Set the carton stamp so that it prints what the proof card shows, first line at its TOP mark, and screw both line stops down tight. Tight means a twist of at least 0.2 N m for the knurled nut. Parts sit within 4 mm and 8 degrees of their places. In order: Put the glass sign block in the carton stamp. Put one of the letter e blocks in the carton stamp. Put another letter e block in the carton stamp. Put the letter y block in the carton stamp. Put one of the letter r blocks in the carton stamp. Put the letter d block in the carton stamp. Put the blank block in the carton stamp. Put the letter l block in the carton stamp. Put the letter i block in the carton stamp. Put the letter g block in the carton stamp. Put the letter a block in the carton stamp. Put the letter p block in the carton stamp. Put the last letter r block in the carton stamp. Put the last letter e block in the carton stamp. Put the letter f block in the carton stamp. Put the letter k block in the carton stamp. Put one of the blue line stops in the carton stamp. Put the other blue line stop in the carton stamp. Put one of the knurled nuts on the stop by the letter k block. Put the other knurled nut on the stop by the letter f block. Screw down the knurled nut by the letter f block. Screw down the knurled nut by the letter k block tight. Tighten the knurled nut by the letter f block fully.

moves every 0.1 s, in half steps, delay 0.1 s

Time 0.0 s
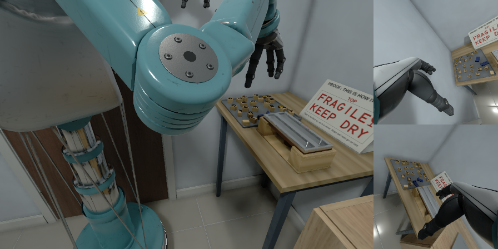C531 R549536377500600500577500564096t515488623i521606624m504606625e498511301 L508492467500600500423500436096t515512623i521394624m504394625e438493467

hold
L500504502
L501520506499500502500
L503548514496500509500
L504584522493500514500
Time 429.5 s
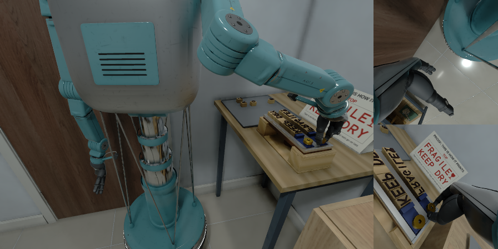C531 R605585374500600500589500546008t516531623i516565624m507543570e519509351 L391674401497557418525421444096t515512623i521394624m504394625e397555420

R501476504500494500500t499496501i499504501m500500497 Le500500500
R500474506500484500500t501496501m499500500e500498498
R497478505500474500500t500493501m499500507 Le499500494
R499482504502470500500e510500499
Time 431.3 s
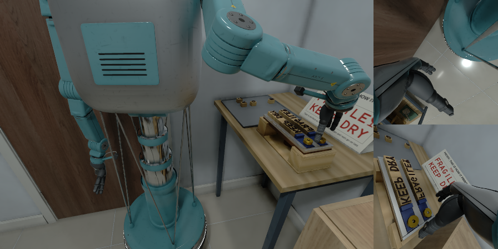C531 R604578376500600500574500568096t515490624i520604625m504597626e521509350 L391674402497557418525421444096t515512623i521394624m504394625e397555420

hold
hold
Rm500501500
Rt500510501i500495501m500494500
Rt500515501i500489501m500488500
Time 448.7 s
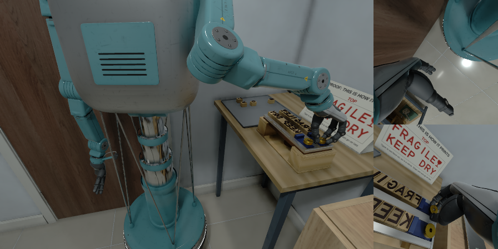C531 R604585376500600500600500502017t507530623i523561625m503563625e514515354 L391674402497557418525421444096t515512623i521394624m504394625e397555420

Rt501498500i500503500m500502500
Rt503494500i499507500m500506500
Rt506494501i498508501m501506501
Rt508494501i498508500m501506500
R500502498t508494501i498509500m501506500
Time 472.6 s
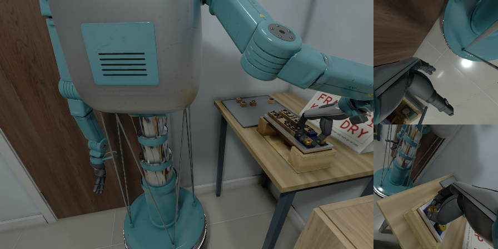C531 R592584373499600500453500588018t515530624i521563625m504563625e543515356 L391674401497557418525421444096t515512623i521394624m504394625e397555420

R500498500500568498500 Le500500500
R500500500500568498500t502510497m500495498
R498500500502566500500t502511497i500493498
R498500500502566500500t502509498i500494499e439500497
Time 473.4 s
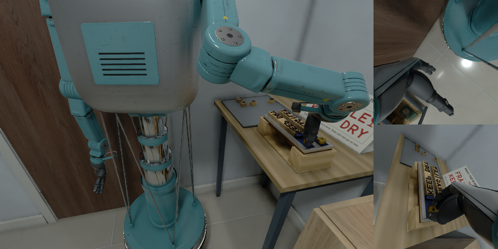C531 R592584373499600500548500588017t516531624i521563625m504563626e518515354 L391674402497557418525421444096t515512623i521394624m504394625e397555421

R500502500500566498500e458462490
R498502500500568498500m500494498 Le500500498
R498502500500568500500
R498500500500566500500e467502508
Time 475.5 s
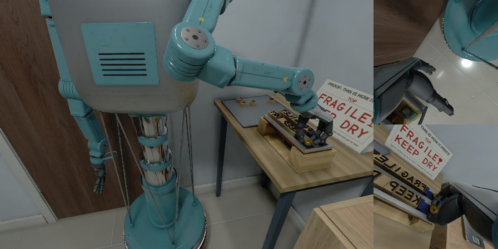C531 R592584374500600501600500503026t515527624i522567625m504568625e501515357 L391674402497557418525421444096t515512623i521394624m504394625e397555420

Rt500498500i499501500
R500496500
R500490500e502488493
R500486500500492500500
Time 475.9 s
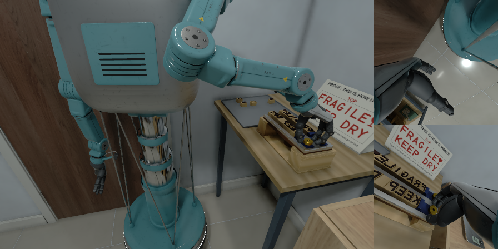C531 R592584374500600501600500503032t515524624i521570625m504571625e500514357 L391674402497557418525421444096t515512623i521394624m504394625e397555420

R500486500500474500500i500500501e512466481
R500490498500454500500e513476484
R499494496500438500500 Le500500498
R500498498500430500500e527498491
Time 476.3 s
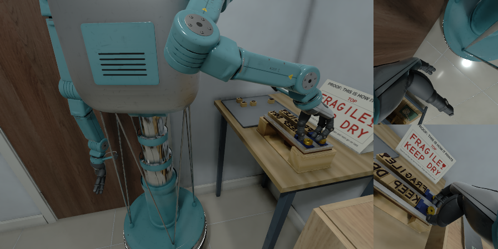C531 R592581373500600500598500521032t515524624i521570626m504571625e502509354 L391674402497557418525421444096t515512623i521394624m504394625e397555419

R500500498500422500500 Le501498506
R500500502500414500500e552508493
R502498500500410500500
R502500500502410500500
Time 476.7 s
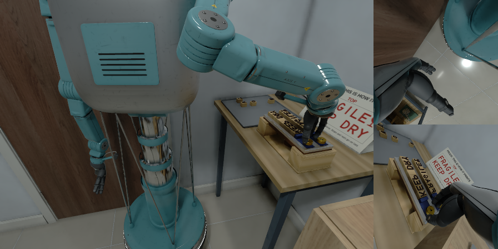C531 R592581373500600499572501570032t515524624i521570626m504571625e510508352 L391674401497557418525421444096t515512623i521394624m504394625e397555420

R501498498500410500500e577516501
R500500500500410500500e574536516
R502502500500410500500e575546526 Le500500498
R501502498499410502500e576542530
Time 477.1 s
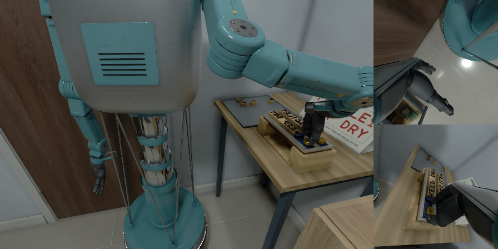C531 R592580373500600500513499599032t515524624i521570626m504571625e525513352 L391674401497557418525421444096t515512623i521394624m504394625e397555421

R501502498498410500500
R501500498498410500500
R501500498496410501500
R502500500496412501500
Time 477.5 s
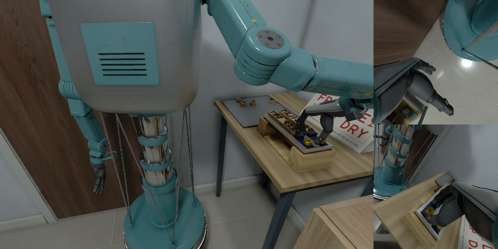C531 R592581373500600501449499586032t515524624i521570626m504571625e541517357 L391674401497557418525421444096t515512623i521394624m504394625e397555420

R502500500498412500500
R502500500500414500500
R502502500500430500500
R500504500500450500500
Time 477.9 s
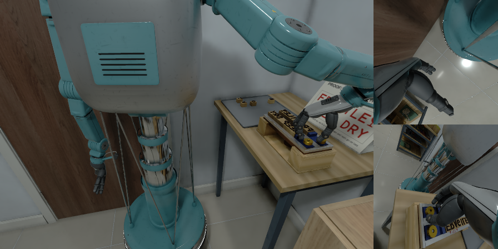C531 R593581373500600500408500538032t515524624i521570626m504571625e552512358 L391674402497557418525421444096t515512623i521394624m504394625e397555420

R500508502500472500500
R502510501
R502512500
R500510500
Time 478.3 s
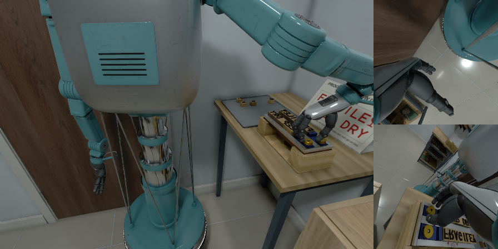C531 R593582373500600500401500514032t515524624i521570626m504571625e555511359 L391674402497557418525421444096t515512623i521394624m504394625e397555420

R498506500
R498504500
hold
hold
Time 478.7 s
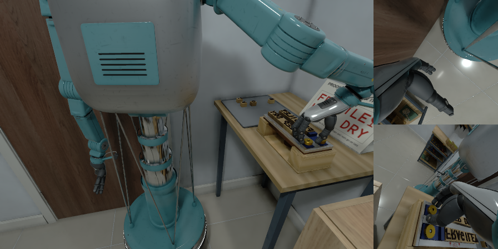C531 R593584373500600500401500515032t515524624i521570626m504571625e555511359 L391674402497557418525421444096t515512623i521394624m504394625e397555420

hold
hold
Re507484496
Re515472494
Rt500504501i500494500m500495500
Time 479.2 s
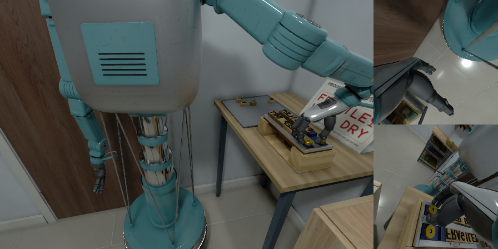C531 R593584373500600500401500515032t515524624i521570626m504571625e555510359 L391674402497557418525421444096t515512623i521394624m504394625e397555420

R502500500e508488498
Ri500493500m500495500
Rt500506500i500493500m500495500
Rt500506500i500498500m500495500
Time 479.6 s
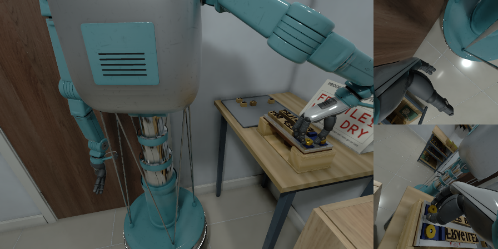C531 R593584372500600500401500515023t515527625i521565626m504566625e557507358 L391674401497557418525421444096t515512623i521394624m504394625e397555420

Rt500506500i500499499m500494500
Rt500504499i500493498m500499499
Rt501509497i500489497m500497498
Rt501512495i499487496m500496497
Rt501512496i499489497
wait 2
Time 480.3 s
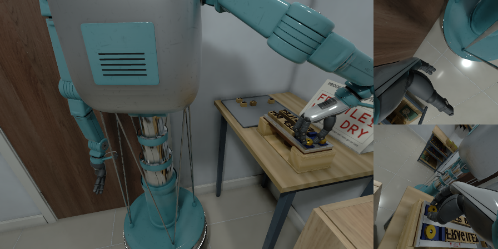C531 R593584372500600500401500515017t515530624i521562626m504563625e557507358 L391674402497557418525421444096t515512623i521394624m504394625e397555420

R500500500500508500500m501497499
R500500500500520500500
R500500500500538500500
R500500500500554500500
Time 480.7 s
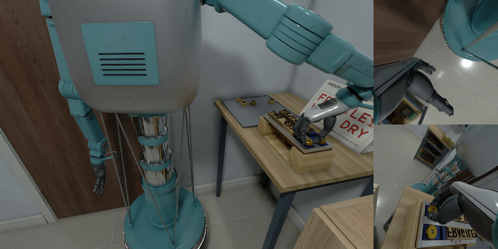C531 R593584372500600500403500525017t514530624i521562626m504563625e556507358 L391674402497557418525421444096t515512623i521394624m504394625e397555420

R498500500500564500500
R498500500500566500500e461524493
R498500500500566500500e454532497
R498498500500566500500
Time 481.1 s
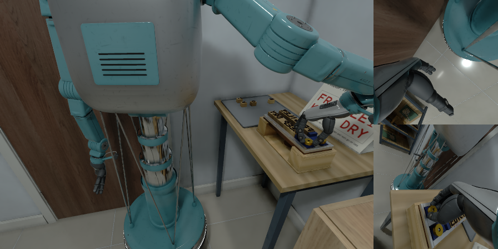C531 R592584373499600500425500566017t514530624i522562626m504563625e550511357 L391674401497557418525421444096t515512623i521394624m504394625e397555420

R500498500500566500500
R500498500500566500500
R498498500500566498500t503512497m500496499
R500498500500568498500e440506491
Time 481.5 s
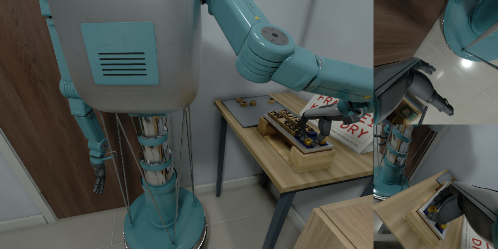C531 R592584373499600500464500593017t514530624i522562626m504563625e540516356 L391674402497557418525421444096t515512623i521394624m504394625e397555421

R500498500500568500500
R500498500500566500500t503514496i499488496
R500500500500566500500t503516495i499487496m500495498e437500496
R500500500500566498500e441480488 Le499500496
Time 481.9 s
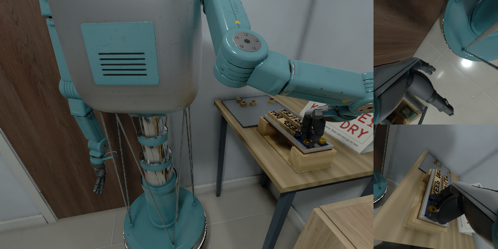C531 R592584373499600500513500599017t515530624i522562626m504563625e527518355 L391674402497557418525421444096t515512623i521394624m504394625e397555420

R500498498500566498500
R500498500500566500500e442490500
R500500500500568500500e449476495
R500500500500568500500e459458486
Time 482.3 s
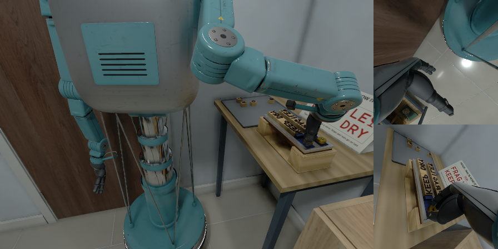C531 R592584373499600500559501581017t516531624i522562626m504563625e515515354 L391674402497557418525421444096t515512623i521394624m504394625e397555420

R498500500500566500500 Le500500500
R498502500500566500500
R498502500500566500500e465500509
R498500500500566500500e469514514
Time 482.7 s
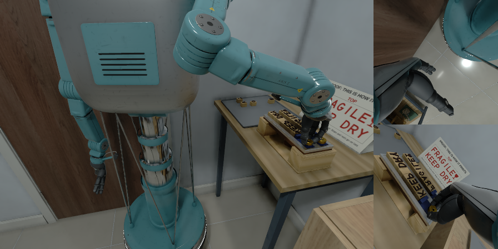C531 R592584373499600500590501543017t516531624i522562626m504563625e507509353 L391674401497557418525421444096t515512623i521394624m504394625e397555420

R500500500500560500500e472524520 Le499500496
R500500500500548500500e480528520
R500500498500530500500
R500500498500514500500t501511497i499490497m500497499e495508505
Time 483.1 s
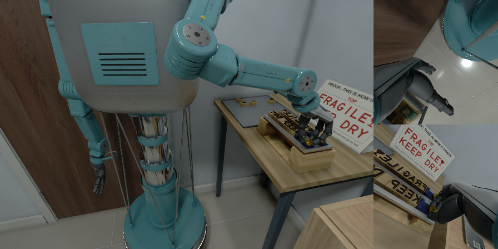C531 R593584373500600501600500506016t515531624i522562626m504563625e501513356 L391674402497557418525421444096t515512623i521394624m504394625e397555420

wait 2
Rt501512497
Rt501506498i499495498m500498499
Rt500501500i500499500m501500500
Rt500499500i500501500m500501500
Rt500498500i500501500m500502500
Rt500498500i500502500m500502500
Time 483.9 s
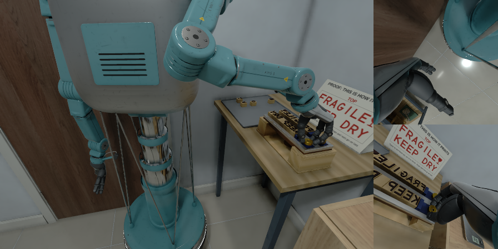C531 R593584373500600501600500503020t516529625i522564626m504564625e501514357 L391674402497557418525421444096t515512623i521394624m504394625e397555419

Rt500497500i500503500m500503500
Rt500494500i500509499m500506500
Rt500496500i499507499
Rt500497500i499504499
Ri499500500
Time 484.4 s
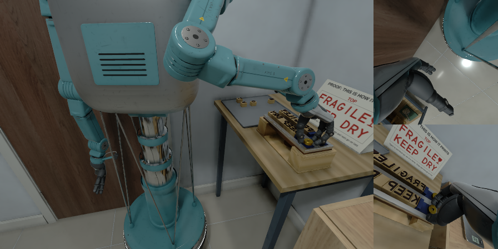C531 R592584373500600500600500503031t515524625i522571626m504569625e501514357 L391674402497557418525421444096t515512623i521394624m504394625e397555419

R500496502
R500490502i500499500e502488493
R500486500500490500500
R500486498500472500500e510466481
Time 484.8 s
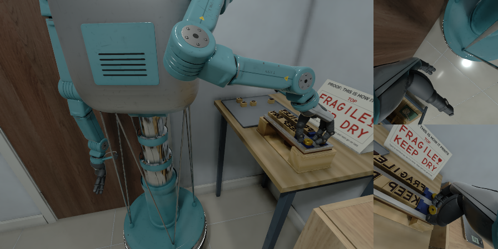C531 R592583373500600501600500502032t515523624i521571626m504571625e501513356 L391674401497557418525421444096t515512623i521394624m504394625e397555420

R498490499500454500500e509480487
R500494498500440500500 Le500500498
R500498498500430500500e525498494
R501500498500422500500e537504492 Le504498507
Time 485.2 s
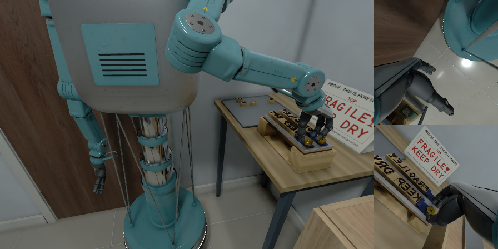C531 R592581373499600500595501532032t515523624i521571625m504571625e503508353 L391674401497557418525421444096t515512623i521394624m504394625e397556419

R502500501502414500500
R502498500502410500500
R500498500500410500500
R500500502500410500500e575516501
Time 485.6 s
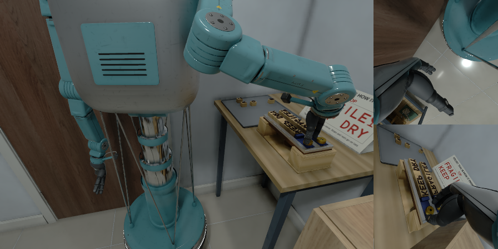C531 R592581373499600500559500581032t515523624i521571625m504571625e514509351 L391674401497557418525421444096t515512623i521394624m504394625e397555420

R502500500500410500500e574536516 Le500500500
R501500498500410500500e573548527
R501500498498410500500e574542531
R502502500498410500500
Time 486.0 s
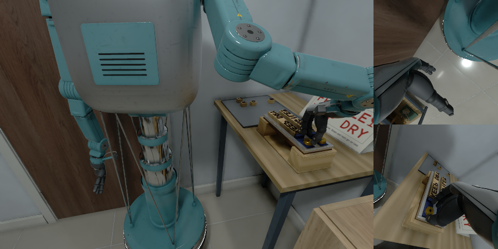C531 R592580373500600501497499600032t515523624i521571625m504571625e529515354 L391674401497557418525421444096t515512623i521394624m504394625e397555420

R502502500498410500500
R501502498498410500500
R501500498498412500500
R502500500498412500500
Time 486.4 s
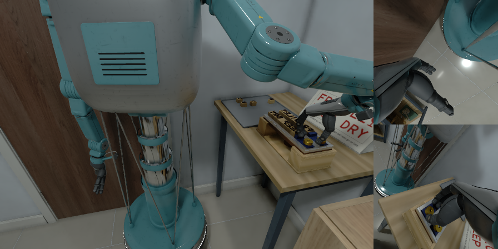C531 R593581373500600501436500577032t515523624i521571625m504571625e544515357 L391674402497557418525421444096t515512623i521394624m504394625e398555421

R502500500498414500500
R502502500498430500500
R500504500500450500500
R500508502500472500500
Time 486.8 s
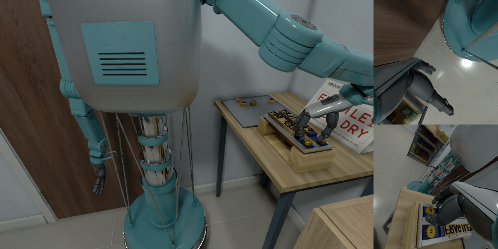C531 R593581372500600500404500527032t515523624i521571625m504571625e553511358 L391674402497557418525421444096t515512623i521394624m504394625e398555421

R500512502
R500514500
R500512498
R500508500
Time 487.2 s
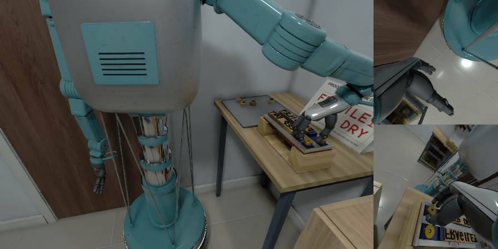C531 R593583372500600500401500515032t515523624i521571625m504571625e555511359 L391674402497557418525421444096t515512623i521394624m504394625e398555421

hold
R500502500
hold
hold
hold
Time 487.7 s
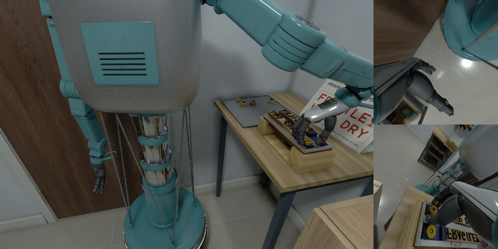C531 R593584372500600500401500515032t515523624i521571625m504571625e555511360 L391674402497557418525421444096t515512623i521394624m504394625e398555421

hold
Re507486496
Re513472495
Rt500505500i500495500m500495500 Le499500494
Re508488498
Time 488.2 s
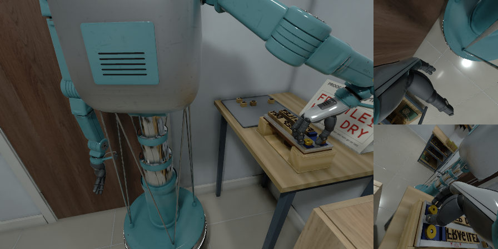C531 R593584372500600499401500515032t515523624i521571625m504571625e556508359 L391674402497557418525421444096t515512623i521394624m504394625e398555422

R500500500t500505500i500495500m500495500 Le497500488
Rt500505500i500494500m500495500
Rt500504500i500495500m500495500
Rt500504500i500499500m500499500
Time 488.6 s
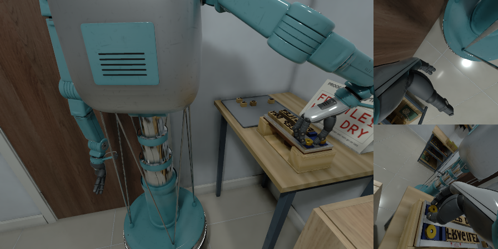C531 R593584372500600499401500515021t515529625i521565626m504565626e557507359 L391674401497557418525421444096t515512623i521394624m504394625e397555420

Rt500503499i500497499m500498499
Rt500509497i500493497m501497498
Rt501514495i499489496m501494497
Rt501515495i499489496
Ri499490497m500494498
hold
R500498502500508500500
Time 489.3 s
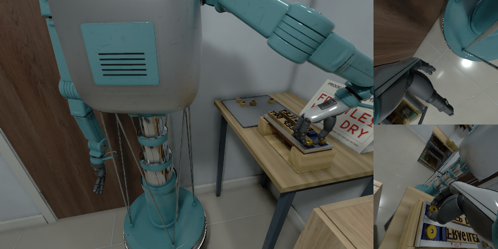C531 R593584372500600499401500515017t516532624i521563625m504564625e557507359 L391674402497557418525421444096t515512623i521394624m504394625e397555420

R500498502500520500500
R498500500500538500500
R498498500500554500500
R498498500500564500500
